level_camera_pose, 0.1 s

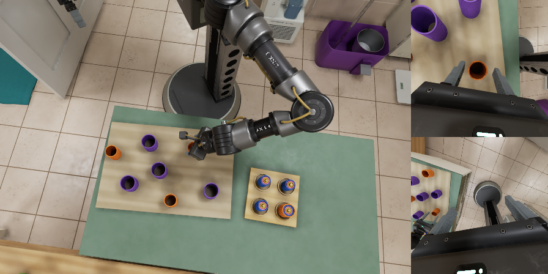R -364 673 591, 0 100 0, -41 0 91, 110. L -18 1008 263, -35 92 17, 43 0 90, 63. Camera 1101, 3 96 28, 100 -3 0
R409668398500600500459500591110 L495752316465592517543500590063

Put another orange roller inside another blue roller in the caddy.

L496758315465592517543500590063
